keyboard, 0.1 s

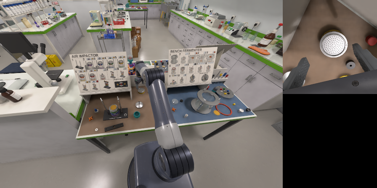R -11 653 682, 0 100 0, 56 0 83, 86. Base. Head -6 49. Camera 751, 0 76 66, 100 0 0

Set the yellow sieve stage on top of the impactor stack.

> f7
